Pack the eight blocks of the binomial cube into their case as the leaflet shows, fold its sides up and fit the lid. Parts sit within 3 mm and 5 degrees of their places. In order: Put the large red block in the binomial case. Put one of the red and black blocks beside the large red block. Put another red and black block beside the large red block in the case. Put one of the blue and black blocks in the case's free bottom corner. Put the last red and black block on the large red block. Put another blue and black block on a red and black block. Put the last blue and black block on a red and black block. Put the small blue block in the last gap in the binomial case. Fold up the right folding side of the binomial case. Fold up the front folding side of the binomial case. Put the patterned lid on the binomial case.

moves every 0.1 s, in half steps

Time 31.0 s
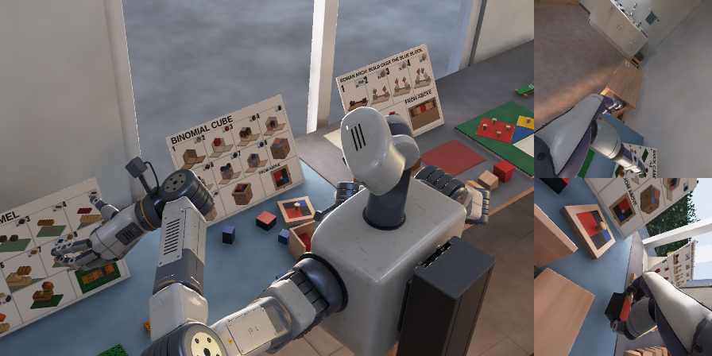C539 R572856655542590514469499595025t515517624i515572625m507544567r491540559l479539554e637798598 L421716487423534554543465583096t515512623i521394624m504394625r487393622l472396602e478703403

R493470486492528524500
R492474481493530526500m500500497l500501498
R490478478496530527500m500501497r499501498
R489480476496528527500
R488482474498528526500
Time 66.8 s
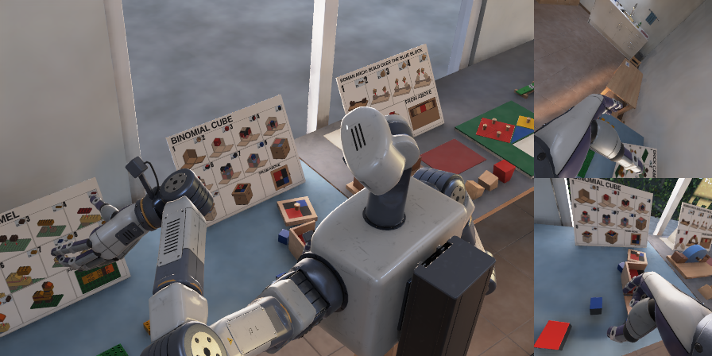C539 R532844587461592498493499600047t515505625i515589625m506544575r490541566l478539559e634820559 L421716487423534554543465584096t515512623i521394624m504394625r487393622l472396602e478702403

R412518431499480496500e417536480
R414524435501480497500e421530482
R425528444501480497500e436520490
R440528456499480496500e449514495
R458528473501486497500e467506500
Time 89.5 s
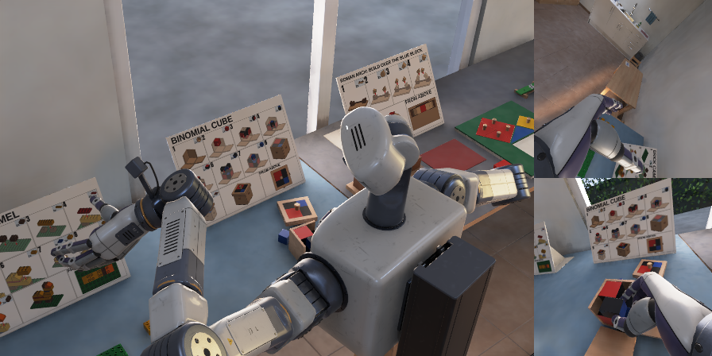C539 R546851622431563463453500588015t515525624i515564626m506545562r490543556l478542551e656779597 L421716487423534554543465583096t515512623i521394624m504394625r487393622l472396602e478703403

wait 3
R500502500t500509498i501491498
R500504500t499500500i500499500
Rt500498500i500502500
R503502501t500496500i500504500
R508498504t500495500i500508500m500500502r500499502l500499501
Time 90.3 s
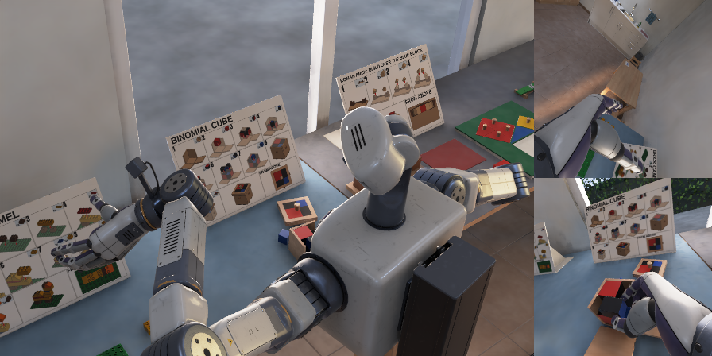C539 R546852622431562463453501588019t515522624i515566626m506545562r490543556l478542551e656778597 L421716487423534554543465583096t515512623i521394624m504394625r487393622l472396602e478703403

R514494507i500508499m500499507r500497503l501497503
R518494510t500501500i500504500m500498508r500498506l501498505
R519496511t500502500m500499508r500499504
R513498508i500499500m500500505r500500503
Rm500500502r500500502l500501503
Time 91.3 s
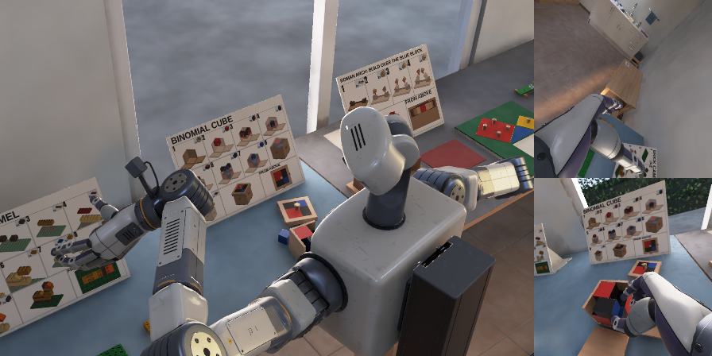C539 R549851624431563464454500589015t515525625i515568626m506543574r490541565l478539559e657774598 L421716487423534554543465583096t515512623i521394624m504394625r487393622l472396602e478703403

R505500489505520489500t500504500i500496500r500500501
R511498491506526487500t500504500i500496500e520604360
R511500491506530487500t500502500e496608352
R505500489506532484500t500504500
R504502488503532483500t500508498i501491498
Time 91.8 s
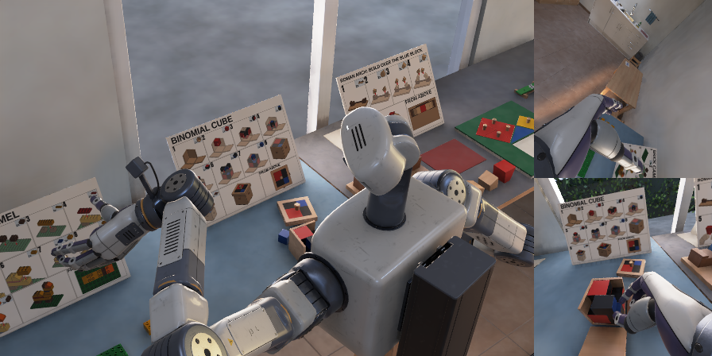C539 R551851622433572484477500597006t515531624i515562625m506543574r490541565l478539559e659799565 L421716487423534554543465583096t515512623i521394624m504394625r487393622l472396602e478703403

R501500487503532483500t499500500i500499500
R498502487503532483500t500504499i501495499
R496502486503532483500t500498501i500504501
R496502486501532483500
R493502486499532484500i499504501e429538439
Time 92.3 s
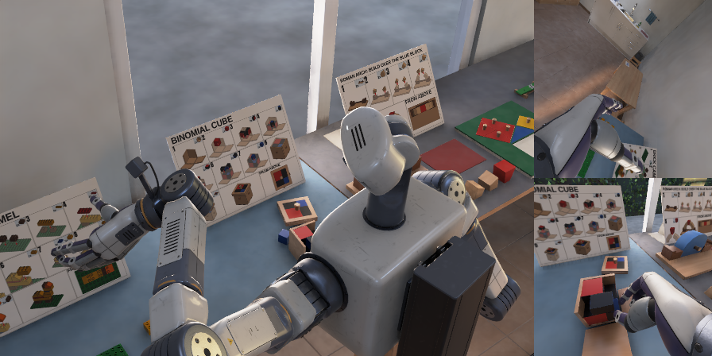C539 R552852620443582503506500600004t515533624i516561625m506543574r490541566l478539559e642816539 L421716487423534554543465583096t515512623i521394624m504394625r487393622l472396602e478703403

R491500487499530484500e437530463
R489500491498530482500e445526481
R487500494496530483500e446524498
R482500498498522489500e459518510
R478500500e477512520
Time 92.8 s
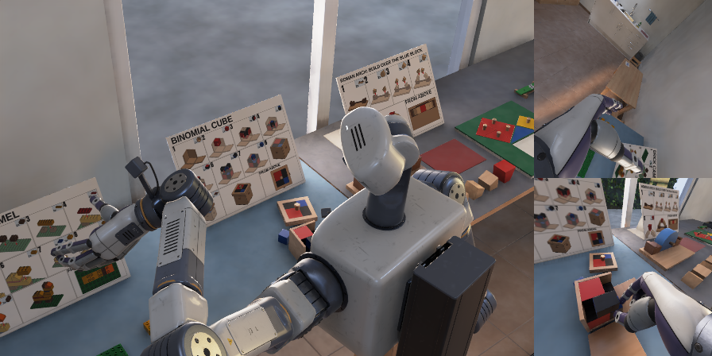C539 R550852618454588513528500596005t515533624i515562626m506543574r490541566l478539559e628822534 L421716487423534554543465583096t515512623i521394624m504394625r487393622l472396602e478703403

R474500498501502497500e492506527
R474500493e500502533
R477500491e505500530
R486500493e507500524
R493500497e507500517
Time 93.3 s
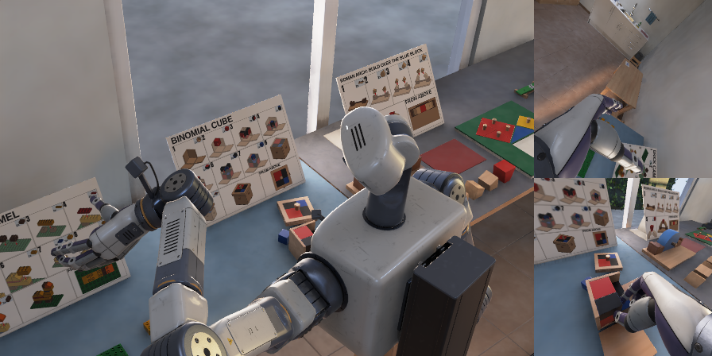C539 R544852617456588514529499596005t515532624i515562626m506543574r490541566l478539559e628823541 L421716487423534554543465583096t515512623i521394624m504394625r487393622l472396602e478703403

hold
hold
R507488496496496486500t500498500i500501499
R511476491492490474500t500486500i500515499
R509468485491488468500t500480500i500520500
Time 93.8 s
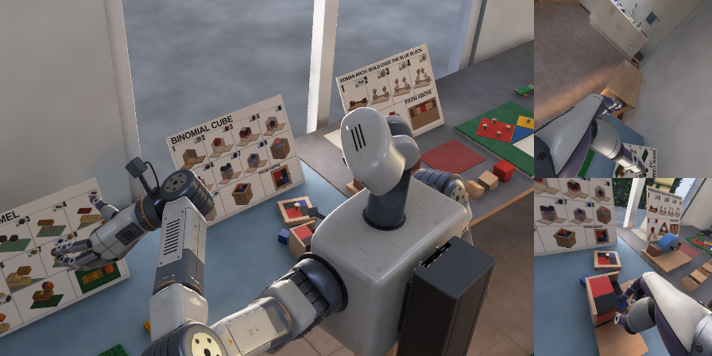C539 R546849615465593509525499597015t515526625i515569625m506543574r490541566l478539559e627823545 L421716487423534554543465583096t515512623i521394624m504394625r487393622l472396602e478703403

R506472477491486465500
R501476473491486465500
R498480468493486464500
R494484466493488464500e462508537
R491488465495488463500e457508533
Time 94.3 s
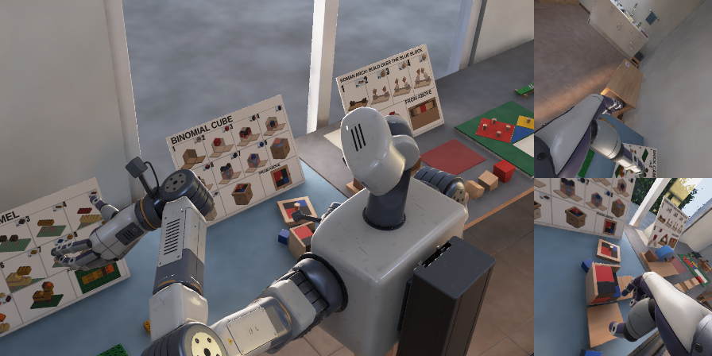C539 R547844607495600501514500599035t515512624i515581626m506543574r490541566l478539559e620826553 L421716487423534554543465583096t515512623i521394624m504394625r487393622l472396602e478703403

R490492466496488464500e449510517
R486494464496486464500e446510509
R485496462496486464500e447508506
R485498462497488463500e441510476
R483502463498488465500e435512442
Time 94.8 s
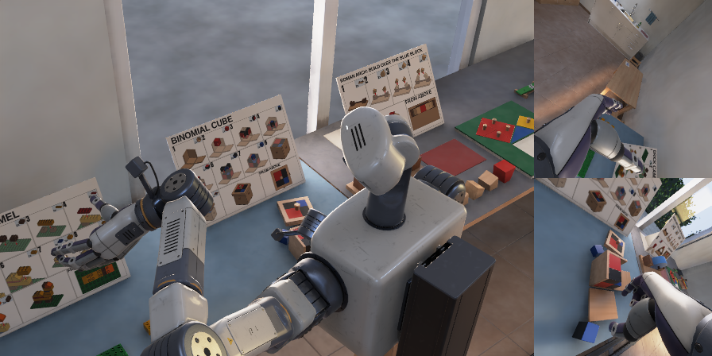C539 R545843598526596499502500600035t515512624i515581626m506543574r490541566l478539559e607828555 L421716487423534554543465584096t515512623i521394624m504394625r487393622l472396602e478703403

R483506463498488465500e438508431
R485510462500488464500e448502439
R485512462503486465500e457498449
R484518465503486465500e466498460
R487522470502488467500e474498472
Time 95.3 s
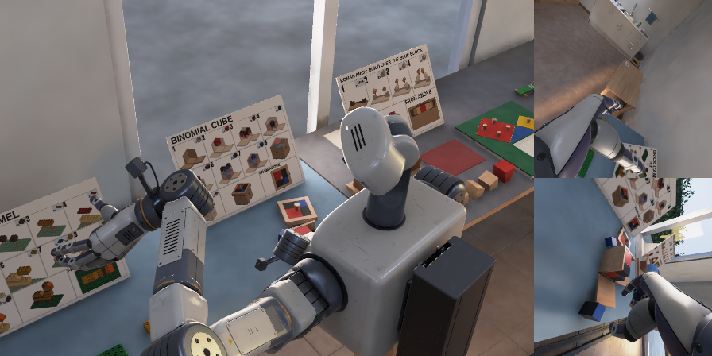C539 R542845589555583505491500600035t515512624i515581626m506543574r490541566l478539559e594829540 L421716487423534554543465583096t515512623i521394624m504394625r487393622l472396602e478703403

R492528477502490474500
R495528484502494482500
R499520491
R501508497501498497500
hold
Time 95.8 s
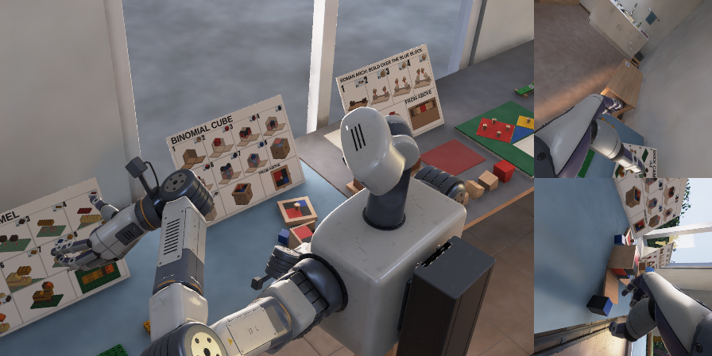C539 R541850586564577508487500599035t515512624i515581626m506543574r490541566l478539559e592828538 L421716487423534554543465583096t515512623i521394624m504394625r487393622l472396602e478703403

hold
hold
R503516501e508500512
R506532501e515502519
R508538502e516502513
R507536503e514500503
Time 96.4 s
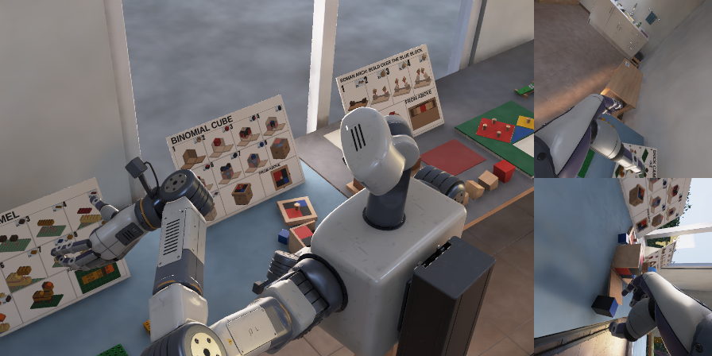C539 R542855586564577509486500599035t515512624i515581626m506543574r490541566l478539559e595829541 L421716487423534554543465583096t515512623i521394624m504394625r487393622l472396602e478703403

R506528501e509500499
R504522499
hold
hold
hold
Rt500506500i500495500
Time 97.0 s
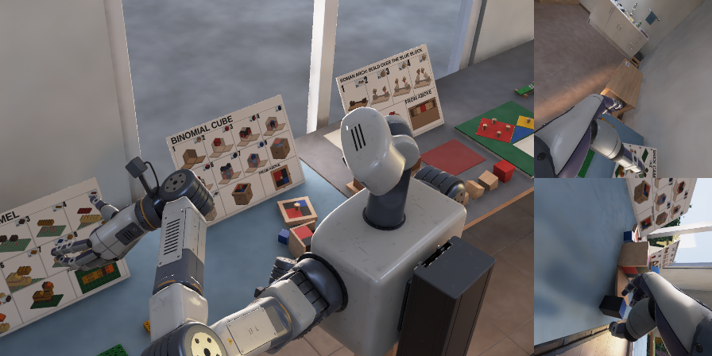C539 R543859586564577509487500599035t515512624i515581626m506543574r490541566l478539559e596829540 L421716487423534554543465583096t515512623i521394624m504394625r487393622l472396602e478703403

hold
Ri500495500
Rt500504500i500495500
Rt500504500i500495500
Ri500495500
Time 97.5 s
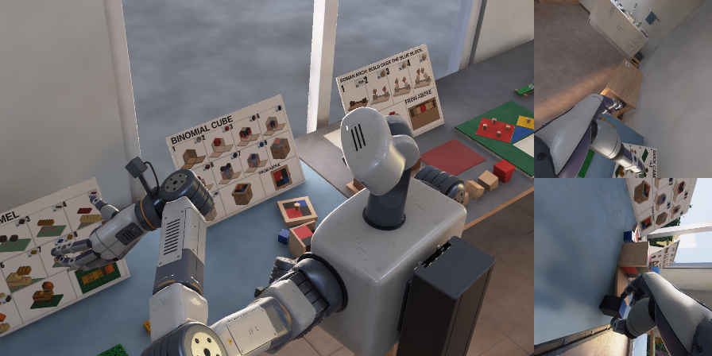C539 R543859586564577509487500599023t515520624i515573626m506543574r490541566l478539559e596829540 L421716487423534554543465583096t515512623i521394624m504394625r487393622l472396602e478703403

Rt500504500i500495500
Rt500504500i500494500
Rt500504500i500494500
Rt500504500i500494500
Rt500504500i500497500
Rt500504499i500495498
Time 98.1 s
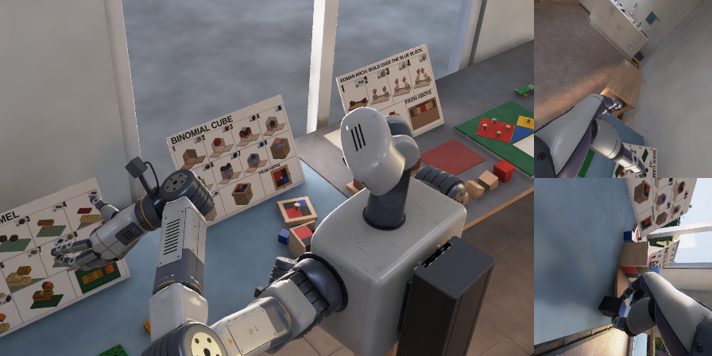C539 R543859586564577509487500599016t515524625i515567626m506543574r490541566l478539559e596829540 L421716487423534554543465583096t515512623i521394624m504394625r487393622l472396602e478703403

Rt500510497i501489496m500500498r500500498l501500498
Rt501516495i502483494m500500497r500500497
R500498500499502503500t501517495m500500497l501500497
R502488499499508513500m500500497r500500497
R506476498498516526500m500500497r500500497l500500498e512498497
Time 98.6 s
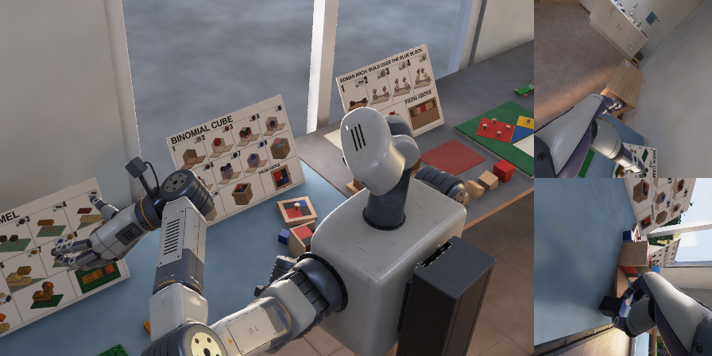C539 R543859586561579507489500599014t515525624i515565625m507543571r490540562l479540556e597829540 L421716487423534554543465583096t515512623i521394624m504394625r487393622l472396602e478703403

R512464499498522533500t501516496m500500497l500500498e518498495
R517458503498522533500m500500497r500500497l500500498
R521456506500522533500
R521456510502522532500m500500497r500501497l500501498
R523458513502522532500
